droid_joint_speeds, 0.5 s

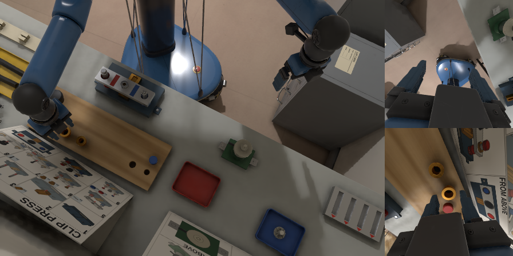R joints 37 12 79 0 -90 -63, 421 -474 69, 0 0 -100, 44 -90 0, 46. L joints -4 21 90 0 -111 4, 553 187 203, 0 0 -100, 0 -100 0, 94. Torso joints 830. Base. Camera 812 -277 1011, -26 17 -95, 36 93 7

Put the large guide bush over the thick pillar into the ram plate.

[0.00, 0.01, -0.06, 0.00, 0.05, 0.00, 0.51, 0.00, 0.00, 0.00, 0.00, 0.00, 0.00, 0.00, 0.000, 0.000, 0.000, 0.000]
